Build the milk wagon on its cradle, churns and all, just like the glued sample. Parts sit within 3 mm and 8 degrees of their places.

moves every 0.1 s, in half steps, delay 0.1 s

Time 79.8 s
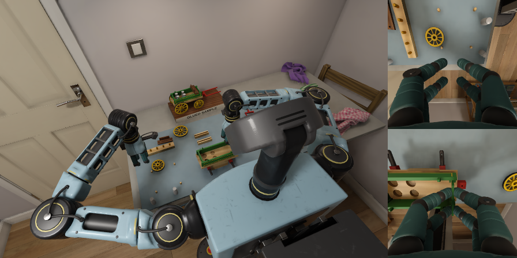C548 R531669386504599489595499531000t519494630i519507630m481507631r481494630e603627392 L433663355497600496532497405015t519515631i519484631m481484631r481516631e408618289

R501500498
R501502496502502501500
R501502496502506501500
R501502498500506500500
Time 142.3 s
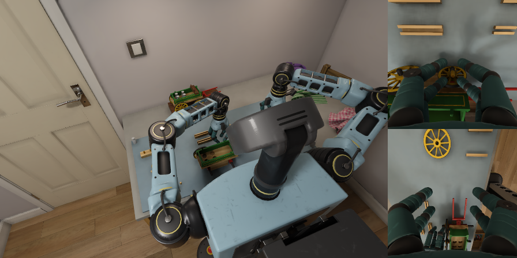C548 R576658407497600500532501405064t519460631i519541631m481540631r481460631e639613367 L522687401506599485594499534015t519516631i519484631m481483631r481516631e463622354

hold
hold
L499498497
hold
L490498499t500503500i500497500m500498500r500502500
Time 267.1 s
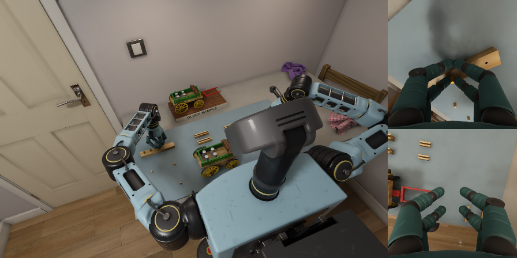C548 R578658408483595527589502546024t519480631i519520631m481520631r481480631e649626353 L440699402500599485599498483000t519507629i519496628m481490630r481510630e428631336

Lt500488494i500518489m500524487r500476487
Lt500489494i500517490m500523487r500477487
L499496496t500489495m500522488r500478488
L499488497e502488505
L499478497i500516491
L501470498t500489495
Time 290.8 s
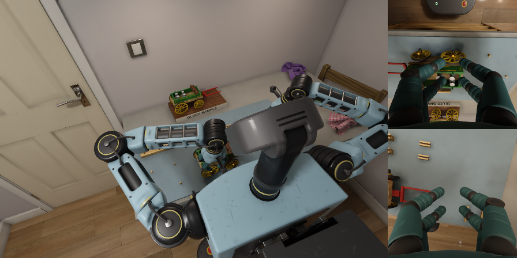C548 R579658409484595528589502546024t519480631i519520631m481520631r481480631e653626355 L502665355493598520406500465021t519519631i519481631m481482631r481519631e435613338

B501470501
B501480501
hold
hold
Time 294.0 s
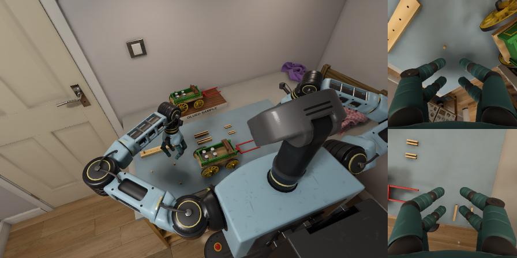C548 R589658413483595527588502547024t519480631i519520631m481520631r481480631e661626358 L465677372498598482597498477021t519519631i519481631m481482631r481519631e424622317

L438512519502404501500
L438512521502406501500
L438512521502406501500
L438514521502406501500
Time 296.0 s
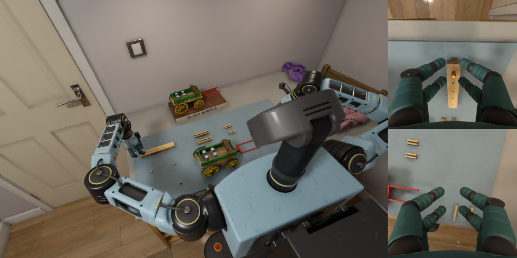C548 R589658413483595527588502547024t519480631i519520631m481520631r481480631e661626358 L416694398514599507465498594021t519519631i519481631m481482631r481519631e424628316

hold
hold
hold
L503498499
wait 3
L502508501
L502516501
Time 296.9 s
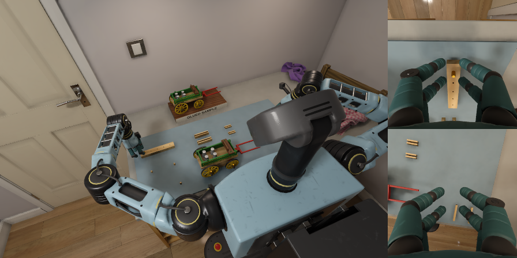C548 R589658413483595527588502547024t519480631i519520631m481520631r481480631e661626358 L417694398514599507466498594021t519519631i519481631m481482631r481519631e424628316

L502520501
L500520500
hold
L501506498
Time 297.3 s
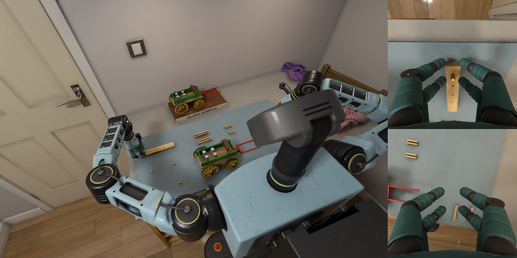C548 R589658413483595527588502547024t519480631i519520631m481520631r481480631e661626358 L417698398514599507466498594021t519519631i519481631m481482631r481519631e424629317

hold
hold
L503500499t500494500i500505500m500506500r500496500
L502500501
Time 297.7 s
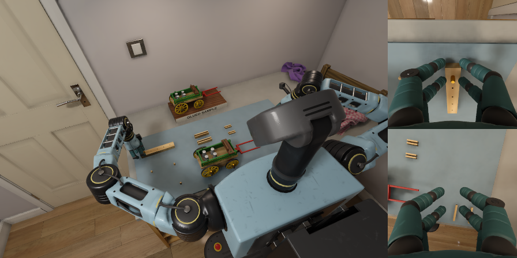C548 R589658413483595527588502547024t519480631i519520631m481520631r481480631e661626358 L417698398514599507466498594019t519517631i519482631m481483631r481518631e424629317

Lt500494500i500505500m500506500r500496500
Lt500496499i500505500m500505499r500496500
L501500498i500504500r500496500
Lt500498500i500503500m500502500r500496500
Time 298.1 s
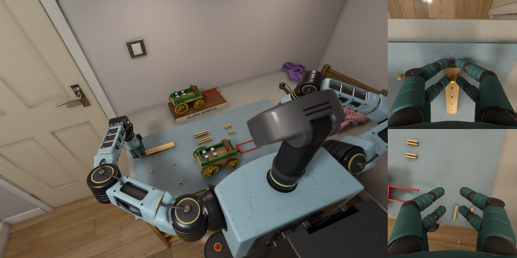C548 R589658413483595527588502547024t519480631i519520631m481520631r481480631e661626358 L417699399514599507466498594006t519511631i519488631m481489631r481513631e424629317

Lt500498500i500503499m500504499r500497499
Lt500492497i500512495m500513495r500489495
Lt500487494i500520490m500521489r500480490
Lt500502501i500497501m500499500r500498501
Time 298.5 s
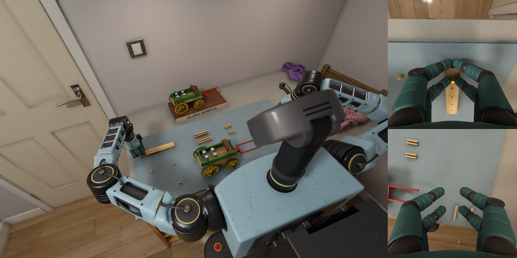C548 R589658413483595527588502547024t519480631i519520631m481520631r481480631e661626358 L417699398514599507466498594000t519507630i519494629m481491631r481511630e424629317

Li500495502
Lr500498501
L501496498r500497500
L501490498
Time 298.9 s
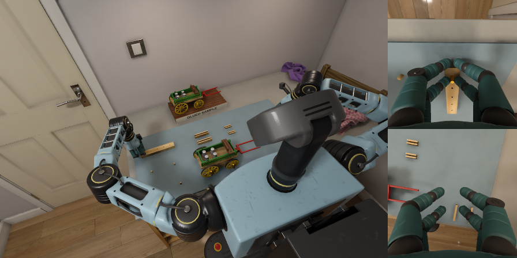C548 R589658413483595527588502547024t519480631i519520631m481520631r481480631e661626358 L417699399514599507466498594003t519509631i519491631m481488631r481511632e424629317

L501480498m500502500r500497499
L501470498
L501466496m500503500
L501474496r500497499
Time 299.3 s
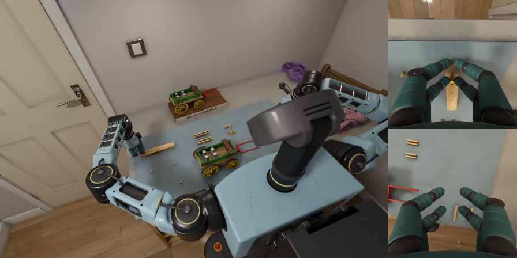C548 R589658413483595527588502547024t519480631i519520631m481520631r481480631e661626358 L417694398514599507466498594003t519510631i519490631m481488632r481511632e424628317

Lm500504499
Lr500497498
Lm500504498
hold
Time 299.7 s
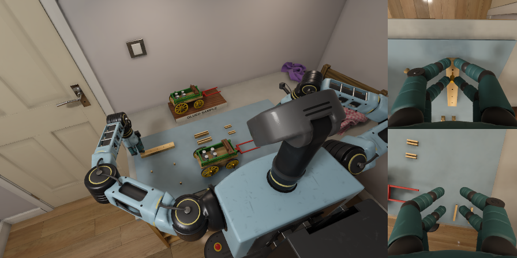C548 R589658413483595527588502547024t519480631i519520631m481520631r481480631e661626358 L417693398514599507466498594003t519510631i519490631m481489632r481511631e424627316

Lm500504498r500496498
Lm500504498
L501494498
L501476498m500505498
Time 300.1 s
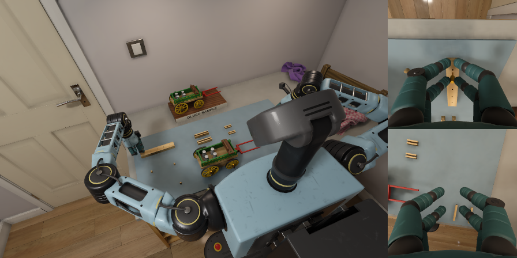C548 R589658413483595527588502547024t519480631i519520631m481520631r481480631e661626358 L417693398514599507466498594003t519510631i519490631m481489631r481511631e424627317

L501450498500506500500
L500418500500516500500
L502394501500530500500r500495498
L513388500500542500500
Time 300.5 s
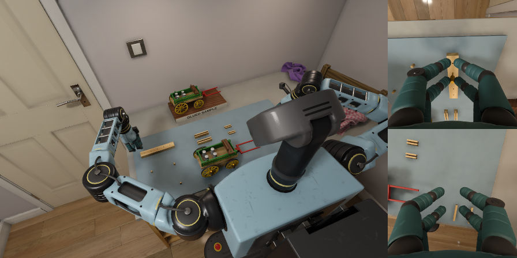C548 R589658413483595527588502547024t519480631i519520631m481520631r481480631e661626358 L417681398514599506474497596003t519510631i519490631m481489631r481511631e424624317

L528396499498552499500m500505498
L547412499498558499500m500506498r500495499
L562428498498560499500
L578444495498562499500
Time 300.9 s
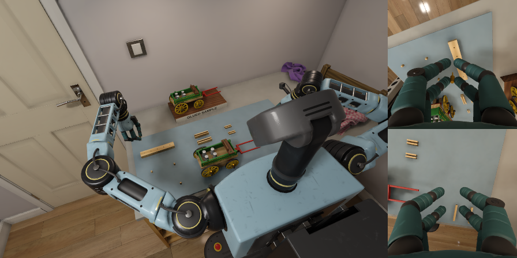C548 R589658413483595527588502547024t519480631i519520631m481520631r481480631e661626358 L424666398515599502502498600003t519510631i519490631m481489631r481511631e425619319

L591458494498566499500r500494498e511476512
L611474492498574499500
L625488489497582501500
L638496487497588501500
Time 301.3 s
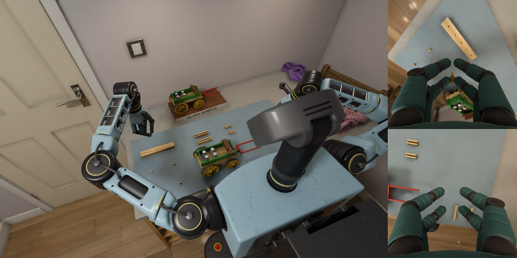C548 R589658413483595527588502547024t519480631i519520631m481520631r481480631e661626358 L444659395514599494548499588003t519510631i519490631m481490631r481511632e427615321

L646498489496592499500r500493497
L649498491496596499500
L651498491496596499500m500506498
L649498491498596499500
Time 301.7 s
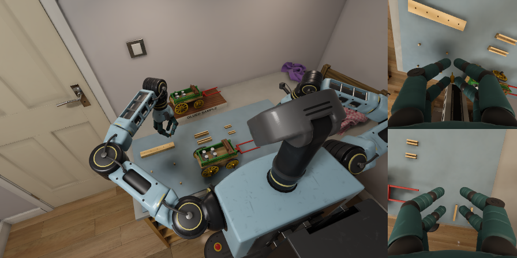C548 R589658413483595527588502547024t519480631i519520631m481520631r481480631e661626359 L470659391506599486588501548003t519510631i519490631m481489631r481511631e432614329

L649500491498596499500
L649502493498596499500e567488568
L651504493500596500500m500507498r500493497e577486569
L651502491500596500500e586472562
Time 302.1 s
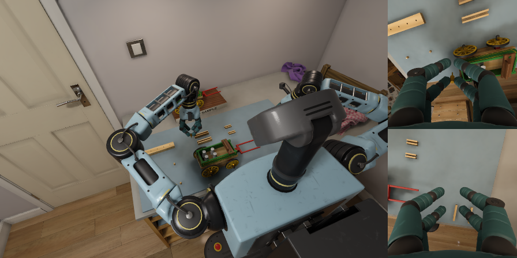C548 R589658413484595527588502547024t519480631i519520631m481520631r481480631e661626359 L494659387496599484600503492003t519510631i519490631m481489631r481510631e443612341

L649500491500596500500e591472555
L648502490500596500500e597478551
L643506491500592500500
L633516489500586500500r500493497
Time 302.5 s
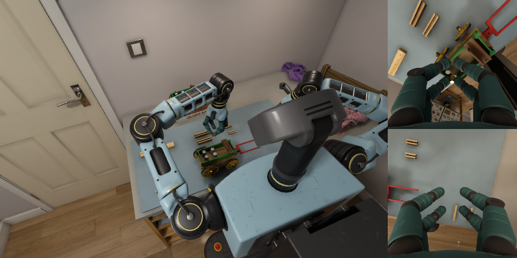C548 R590658413483595527588502547024t519480631i519520631m481520631r481480631e661626359 L515659385487598487583503445003t519510631i519490631m481489632r481510631e456608348

L618526488501578498500m500508497
L599540490503566499500
L581554492503554499500
L558574493503540499500
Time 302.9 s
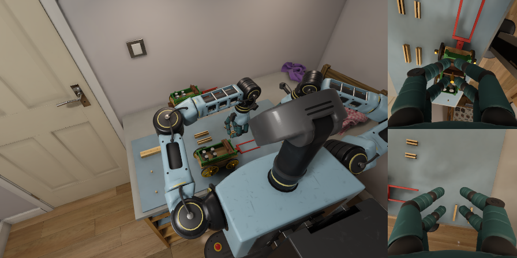C548 R590658413483595527588502547024t519480631i519520631m481520631r481480631e661626359 L534665384482598495547504412003t519510631i519490631m481489632r481510631e474610355

L538586494501530498500r500492497
L521582495m500508496
L508568496501508498500
L503550497
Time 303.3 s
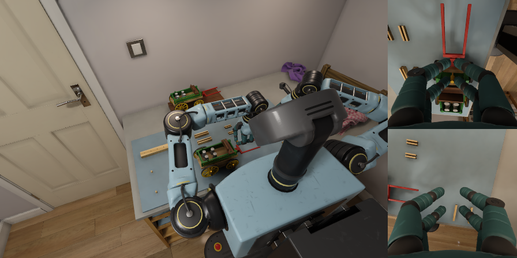C548 R589658413483595527588502547024t519480631i519520631m481520631r481480631e661625359 L538679383482598497535504406003t519510631i519490631m481490631r481510631e478616357

L501536498501502498500
L501520498
hold
hold
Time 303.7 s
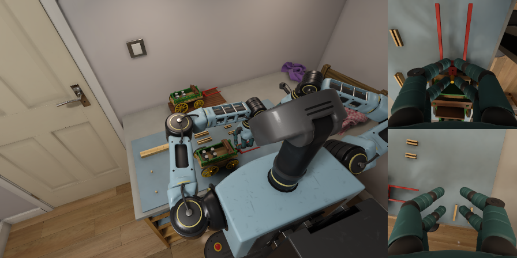C548 R590658413483595527588502547024t519480631i519520631m481520631r481480631e661626359 L539684383482598497534504406003t519510631i519490631m481490631r481510631e478619358

L499500497
hold
Lm500509496
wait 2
L497498497m500509497
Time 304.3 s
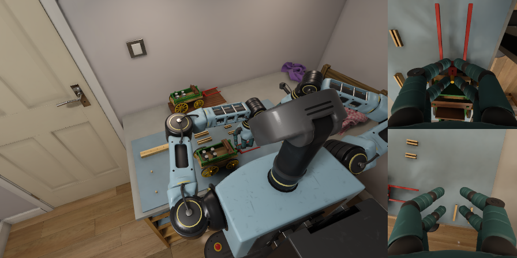C548 R590658413483595527588502547024t519480631i519520631m481520631r481480631e661626359 L539684383482598498534504406003t519510631i519490631m481490631r481510631e478619358

hold
Lr500491497
hold
hold
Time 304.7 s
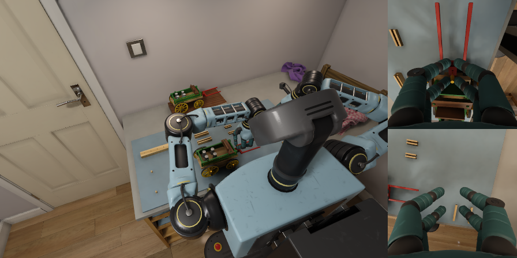C548 R589658413483595527588502547024t519480631i519520631m481520631r481480631e661626359 L538684383482598498534504406003t519510631i519490631m481490631r481511631e477619358

L501502498
L500504500m500509496
L500506500
L501508498r500491496
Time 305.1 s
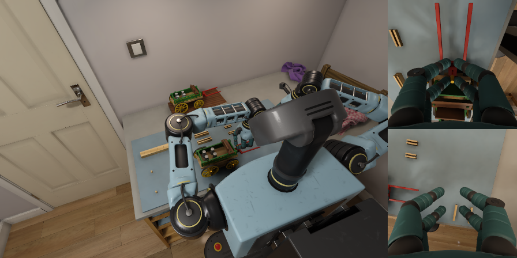C548 R590658413483595527588502547024t519480631i519520631m481520631r481480631e661626359 L538684384482598498534504406003t519510631i519490631m481490631r481510632e478619358

hold
hold
hold
hold
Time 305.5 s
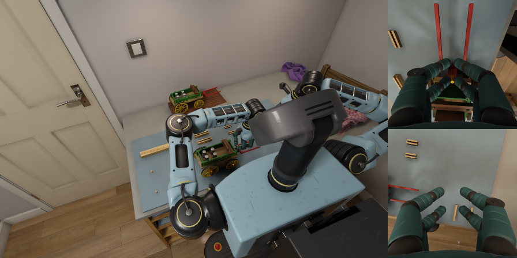C548 R590658413483595527588502547024t519480631i519520631m481520631r481480631e661626359 L539685384482598498534504406003t519510631i519490631m481490631r481510631e478619358

L496506499
L496514499
L496516499
L499514497
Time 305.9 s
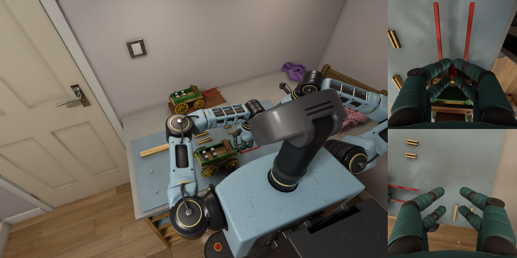C548 R590658413483595527588502547024t519480631i519520631m481520631r481480631e661626359 L538687384482598498534504406003t519510631i519490631m481490631r481510631e478620358

Lr500490496
L501502498502500501500
hold
hold
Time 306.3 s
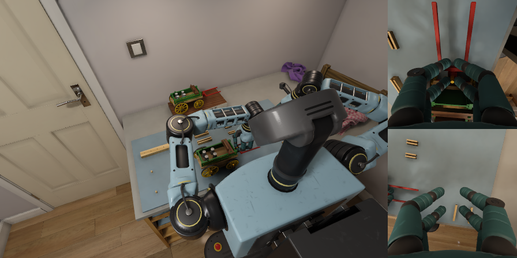C548 R590658413483595527588502547024t519480631i519520631m481520631r481480631e661626359 L539688384482598498534504406003t519510631i519490631m481490631r481510631e478621358

hold
Lt500506500i500494500m500502496r500497496
Lm500501497r500498496
Lt500505500m500501497r500499496
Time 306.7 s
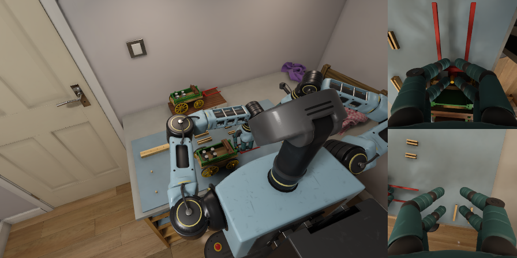C548 R589658413483595527588502547024t519480631i519520631m481520631r481480631e661626359 L539688384482598498534505406009t519513631i519487631m481489630r481511630e478621358

Lm500500498r500500498
Lm500500499r500501499
L499498497m500499500r500501500
L499490497m500498501r500502501
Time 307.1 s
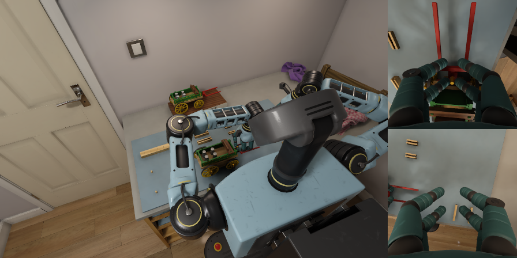C548 R589658413483595527588502547024t519480631i519520631m481520631r481480631e661626359 L539688384482598498534505406015t519516631i519484631m481488628r481512628e478621358

L499478497m500497502r500503502
L499466497m500497502r500503503
L497460497r500503502
L499464497
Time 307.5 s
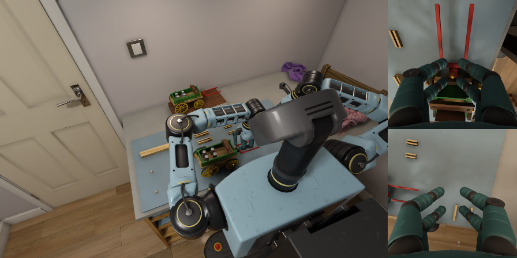C548 R590658413483595527588502547024t519480631i519520631m481520631r481480631e661626359 L538684384482598498534505406016t519516631i519484631m481485630r481515631e478618358

hold
L499490497
hold
hold
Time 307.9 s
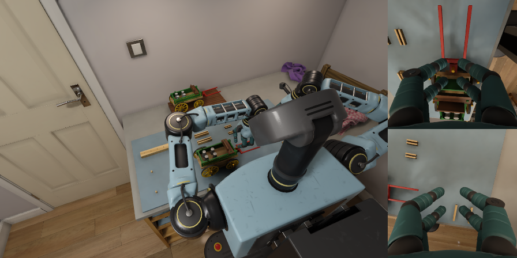C548 R590658413483595527588502547024t519480631i519520631m481520631r481480631e661626359 L538681384482598498534505406016t519516631i519484631m481485631r481516631e478617358

hold
L499482497t500512500i500488500m500487500r500512500
L495460496t500522500i500478500m500477500r500522500
L484434492m500480500
L465416486
